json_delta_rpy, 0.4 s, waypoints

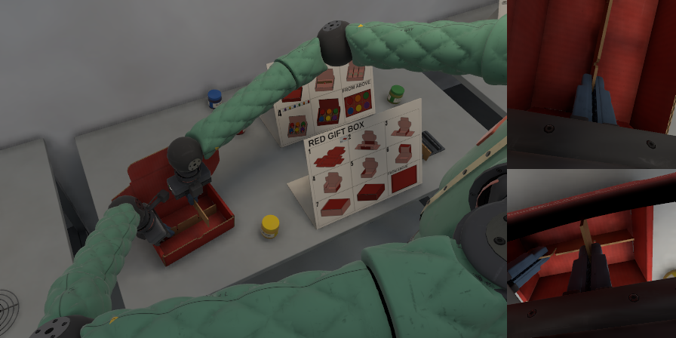R 714 150 107, 0 -1 -100, -31 -95 1, 2. L 728 247 40, -13 -41 -90, -95 32 0, 2. Base. Camera 227 562 1076, 34 -50 -80, -80 -60 4

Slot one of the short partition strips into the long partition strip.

{"right": {"position": {"x": 1.4, "y": 0.1, "z": -15.6}, "rotation": {"roll": 0.1, "pitch": -0.2, "yaw": 0.0}, "grip": 0.00}, "left": {"position": {"x": 0.2, "y": -0.7, "z": 0.0}, "rotation": {"roll": 0.1, "pitch": -0.1, "yaw": 0.0}, "grip": 0.00}}
